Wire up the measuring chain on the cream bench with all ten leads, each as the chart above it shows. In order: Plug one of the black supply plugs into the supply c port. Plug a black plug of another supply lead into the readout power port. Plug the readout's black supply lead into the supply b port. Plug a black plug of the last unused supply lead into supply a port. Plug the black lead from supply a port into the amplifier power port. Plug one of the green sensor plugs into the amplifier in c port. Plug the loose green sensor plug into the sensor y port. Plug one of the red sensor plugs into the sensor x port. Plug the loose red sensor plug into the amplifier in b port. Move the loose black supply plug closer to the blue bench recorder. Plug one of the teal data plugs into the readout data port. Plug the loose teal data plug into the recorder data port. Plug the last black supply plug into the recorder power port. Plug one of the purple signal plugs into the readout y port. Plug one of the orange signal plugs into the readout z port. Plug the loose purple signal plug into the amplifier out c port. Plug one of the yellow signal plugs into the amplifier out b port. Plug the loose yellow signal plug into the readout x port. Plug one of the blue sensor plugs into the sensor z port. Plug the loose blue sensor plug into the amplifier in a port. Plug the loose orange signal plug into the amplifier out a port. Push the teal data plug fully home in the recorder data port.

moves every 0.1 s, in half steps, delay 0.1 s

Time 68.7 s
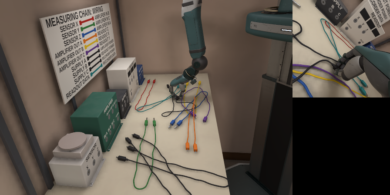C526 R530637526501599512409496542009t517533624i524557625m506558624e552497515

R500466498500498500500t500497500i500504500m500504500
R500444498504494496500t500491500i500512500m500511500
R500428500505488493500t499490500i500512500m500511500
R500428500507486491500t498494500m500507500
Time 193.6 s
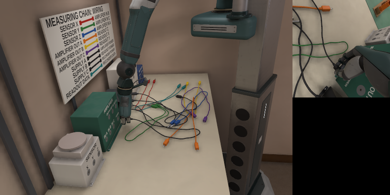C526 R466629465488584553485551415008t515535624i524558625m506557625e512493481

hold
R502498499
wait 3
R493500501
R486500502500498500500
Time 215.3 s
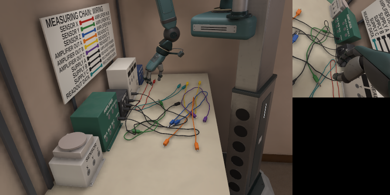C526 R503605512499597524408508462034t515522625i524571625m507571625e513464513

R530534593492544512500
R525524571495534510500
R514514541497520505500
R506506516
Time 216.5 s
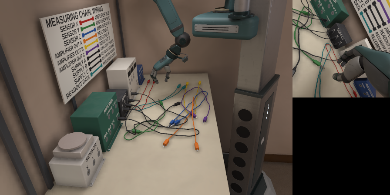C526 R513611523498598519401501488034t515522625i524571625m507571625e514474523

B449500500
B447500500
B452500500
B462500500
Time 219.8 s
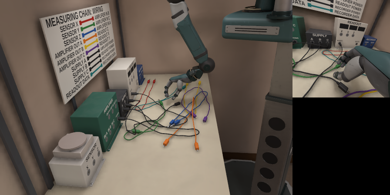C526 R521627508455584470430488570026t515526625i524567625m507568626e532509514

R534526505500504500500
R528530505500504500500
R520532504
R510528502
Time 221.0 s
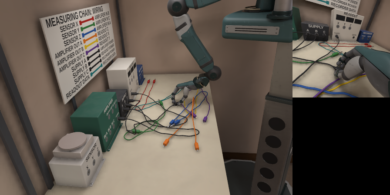C526 R528637509454584472432487572015t515533625i524561625m507564626e534520516

Rt500505500i500499500m499493499
Rt500499500i500501500m500494500
Rt501514495i499492497m499494497
Rt503527488i497485494m499488494
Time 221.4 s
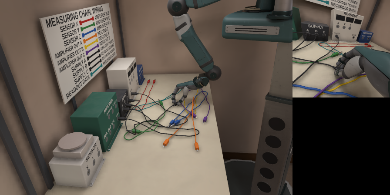C526 R528637509454584472432487572010t515535625i524560625m507560626e534520516

Rt504534483i497482493m498484491
Rt504533483m499483491
Ri497484493m499482490
hold
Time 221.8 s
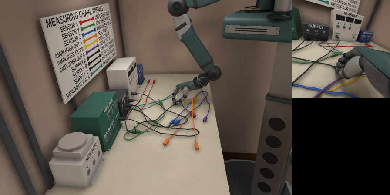C526 R528637509454584471432487573004t516539623i525557625m506560625e534520516

Rt503531484
Rt502528485i496486494
hold
hold
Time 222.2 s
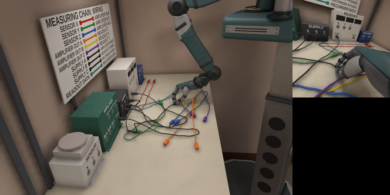C526 R527637509454584471432487572001t517541622i524555624m503560625e534520516

hold
R503492500t501526487
R504478502
R506464510500504500500t499523489i497488495m503484492
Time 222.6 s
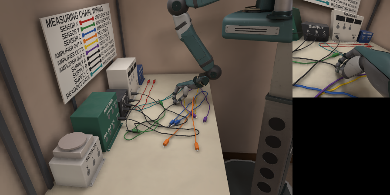C526 R528634509454584471432488573001t517541622i524555624m503559624e533517516

R514462519501506502500t498516493i498492497m503487494
R526472533501512502500t497515494m501488494
R538484547504518502500t496515494i499495498m499487494
R547494560505522503500t496514494i499497498m500488494
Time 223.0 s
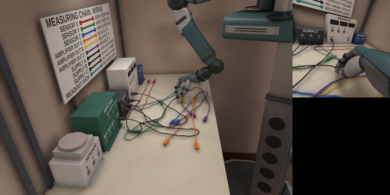C526 R533628516451584477439486578001t517540623i523553624m506560625e535514524

R552502566505526503500i499497499
R552506569505528503500t497518492i499496498m499487493
R552506569507528502500t499524489i498492497m498484492
R550504573506530500500i499493497
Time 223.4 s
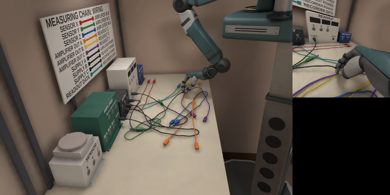C526 R544629531446584491456481588002t515540623i523553623m506561625e545520541

R547502576506530500500t499521490i499496498
R540500576506528500500t499521490i499495498m500482491
R537498579504528502500t498517493i499497499m501483492
R536496580504528502500t498516493
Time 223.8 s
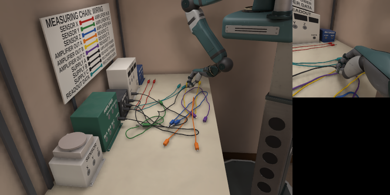C526 R553629548445583506476478595000t515541622i523552623m504561625e557520555

R537496579504526499500
R536496580504524499500t497516493i499498499m499484492
R536496580504522499500t497515493
R536496580504522499500t498517493i499497499
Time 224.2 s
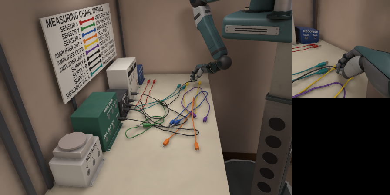C526 R560628566447583518494475597001t515541623i523553623m505561625e570516566

R536496580504520499500t498516493i500498499
R534496579504518499500t498519492i500496498m501482491
R534500576504518499500t498517492i500497498m501483491
R532510567503514497500i499498499
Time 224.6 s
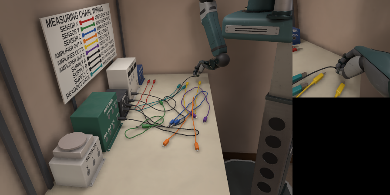C526 R567628583451582528508472596002t515540623i523552623m508562625e581512572

R527522556502512499500t498518492m497484492
R520532541502508499500t499522490i499497499m497482491
R514534528502506499500t501527487i499494498m498480489
R510530515t502529486i499493497m499478488
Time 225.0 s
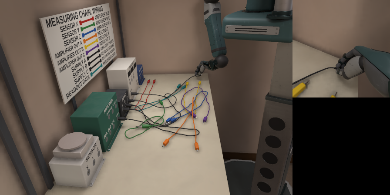C526 R571634593453583532514471595002t513540623i523551623m508562625e586516574

R508522509500502500500t501527487i499495498m497479489
Rt501520492i499500500m497481491
R501502502t500515494i500503501
R501502502t500517493i500501501m499481491
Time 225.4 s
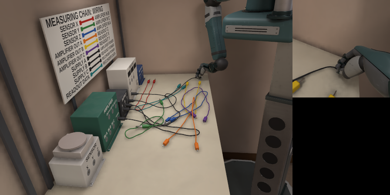C526 R572637594453582532515471595001t514541623i523552623m507563626e587518574

Rt500515494i500501500m498483492
Rt499512495i500499499m498486493
R500502500500500500500t500504499i500500499m500495498
R501500502t500498500i500501500m501501500
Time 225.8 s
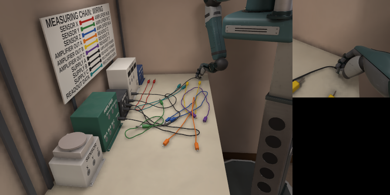C526 R572637594454582532515471595002t514540623i523552623m506563626e587518574

R501486502t500496500i500504501m501503500
R500470500500498497500t500492500i501508501m501506500
R499460498499494490500t501484501i501516502m500511499
R497456500498490483500t501485501i500513501m499508499
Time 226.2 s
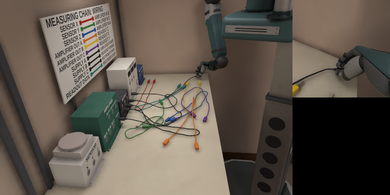C526 R572631594456584531512471595020t514531623i524562624m508570626e587512575

R495456504496482471500t501492501m499501500
R495462504494476463500i500503500m499497500
R494466502494470457500m500497500
R493470501493466456500
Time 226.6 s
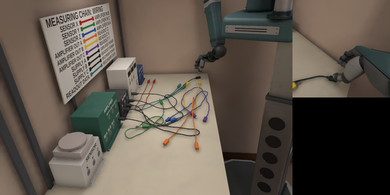C526 R572623594475594522488474596033t515523624i524570625m506571625e586496574

R493472501492464457500
R493474501493466461500
R494478502494470468500
R497484500496478477500
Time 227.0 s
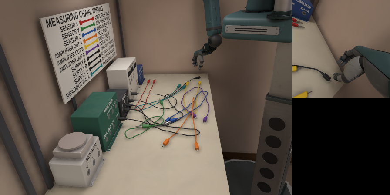C526 R572618594499599514458487590032t515523624i524570625m507571625e585482571

R497492500498488489500
R498498501499496496500
hold
hold
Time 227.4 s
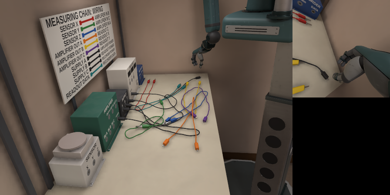C526 R572617594504599513453490588032t515523624i524570625m507571625e584479570

R485500476498496501500
R468502448498488501500
R453504424497482500500
R442504410496478501500
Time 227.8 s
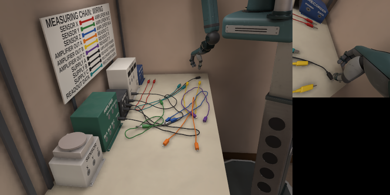C526 R566617585503599512446491584032t515523624i524570625m507571625e578480568

R436504399494474502500
R432502392493472501500
R430500389493468501500
R430502389493466501500
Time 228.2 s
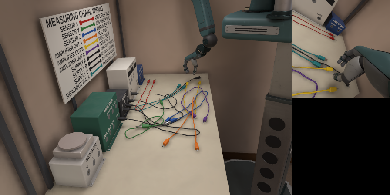C526 R552618562500600508429494570032t515523624i524570625m507571625e561481557

R428504390493466501500
R428506390493464501500
R431514390494464500500
R433522396494466500500
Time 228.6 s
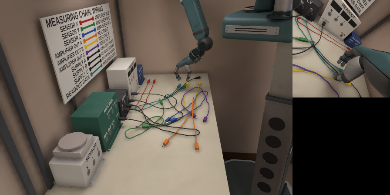C526 R538619539499600504413497550032t515523624i524570625m507571625e545483539

R437528401494470500500
R441530408494472500500
R451526423496476498500
R463520439497482500500
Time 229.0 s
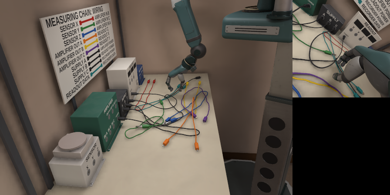C526 R526626520500600501405500530032t515523624i524570625m507571625e535487521

R478510466
hold
R499500496
R500500497500500500500
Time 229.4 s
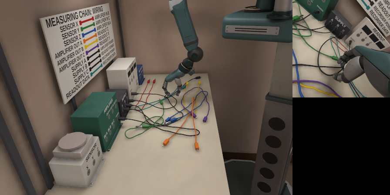C526 R523627516499600500404499527032t515523624i524570625m507571625e534488517

hold
hold
Rt500499500i500502501m500499500
Rt500492501i499511502m499492496
Rt500479502i496522502m498476477
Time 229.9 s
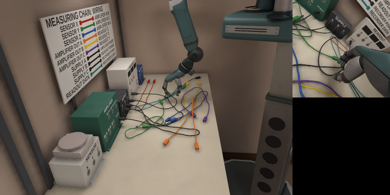C526 R523627516499600500404499527035t515521625i524574626m506568624e534488517

Rt500472500i494527499m499476462
Rt500474497i495522497m498486463
Ri496514497m501496474
Ri496506498m501498490
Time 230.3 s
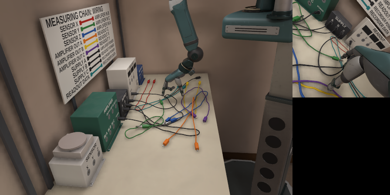C526 R523627516499600500404499527069t515490624i518604625m505544580e534488517

Rm501499494
hold
Rt500511501i499489501
hold
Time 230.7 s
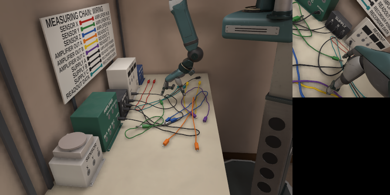C526 R523627516499600500404499527067t515491624i515602625m506543575e534488517

Rt500514501i500486501
Rt500512500i500488500
Rt500512500i500488500
Rt500501500i500499500
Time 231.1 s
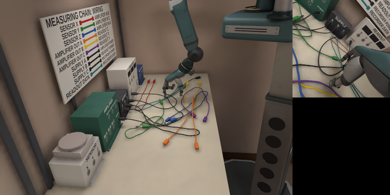C526 R523627516499600500404499527041t515508625i515584625m506543575e534488517

Rt501511500i501490500m500500498
Rt500503500i500496500m500501500
hold
Rt500504499i500494499
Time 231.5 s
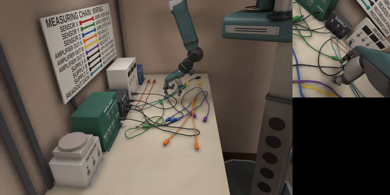C526 R523627516499600500404499527033t515513625i515579625m506544574e534488517

R502504496t501516498i502483497m500500497
R506510492500498500500t500508500i500491500m500499500
R509516486502496499500t499510501i499493501
R511520482500494497500t499506501i499500502
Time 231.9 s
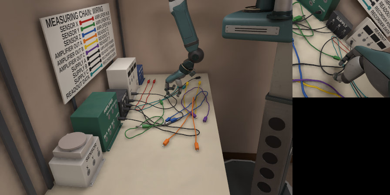C526 R524629514500600500403500525016t515524624i515567625m506543574e533491516

R511522482t500503500i500497500
R506522489500498500500t501506498i501492498
R503520495t502517495i503481494m500500498
R500516497t500504499i500496499m500501500
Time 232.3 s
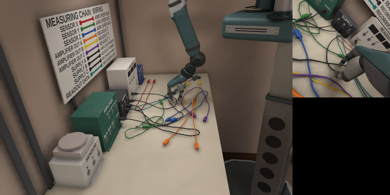C526 R526634511500600500403500523001t516534623i517557623m506543574e532496514

R502512499500500500500t501508498i501494498m500500498
Rt499491502i498511503m500500501
R500506500t499492502
R500514500
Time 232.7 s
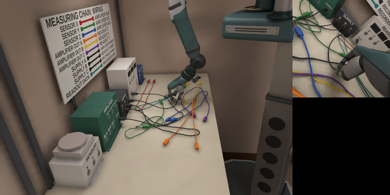C526 R526636511500600500403500523005t516533623i516561625m506543574e532498514

R500516500t500503501i500498501
Ri500497501
Rt500505500i500496500
Rt500505500i501494500
